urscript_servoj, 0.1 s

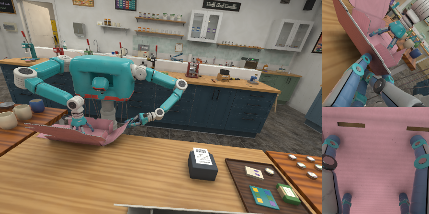R joints 83 25 -94 98 -99 68 136, 380 -36 813, 0 0 -100, -71 71 0, 126, tips 0 -73 123, 72 0 123, 0 72 124, -73 0 123. L joints -1 80 -39 120 -3 29 -129, 326 250 890, 39 -90 -21, 8 -19 98, 0, tips 0 -17 116, 17 0 130, 0 -24 132, -23 0 132. Torso joints 443. Base. Camera 1126 427 1387, -91 2 -41, -2 100 9
servoj([1.4524, 0.4432, -1.6477, 1.7128, -1.7314, 1.1919, 2.3732]) # right
rq_move(0) # right
set_thumb([0.000, -0.073, 0.123]) # right
set_index([0.072, 0.000, 0.123]) # right
set_middle([0.000, 0.072, 0.124]) # right
set_ring([-0.073, 0.000, 0.123]) # right
servoj([-0.0152, 1.3887, -0.6841, 2.0881, -0.0510, 0.5023, -2.2527]) # left
rq_move(255) # left
set_thumb([0.000, -0.017, 0.116]) # left
set_index([0.017, 0.000, 0.130]) # left
set_middle([0.000, -0.024, 0.132]) # left
set_ring([-0.023, 0.000, 0.132]) # left
set_torso([0.443])
set_base([0.000, 0.000, 0.0000])

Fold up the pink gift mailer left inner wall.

servoj([1.4454, 0.4392, -1.6568, 1.7125, -1.7427, 1.1857, 2.3675]) # right
rq_move(20) # right
set_thumb([0.000, -0.071, 0.123]) # right
set_index([0.069, 0.000, 0.123]) # right
set_middle([0.000, 0.070, 0.124]) # right
set_ring([-0.071, 0.000, 0.124]) # right
servoj([0.0539, 1.3990, -0.7248, 2.0662, -0.0779, 0.5410, -2.2042]) # left
set_thumb([0.000, -0.022, 0.112]) # left
set_index([0.018, 0.000, 0.130]) # left
set_middle([0.000, -0.017, 0.131]) # left
set_ring([-0.016, 0.000, 0.130]) # left
set_base([0.000, 0.000, -0.0001])
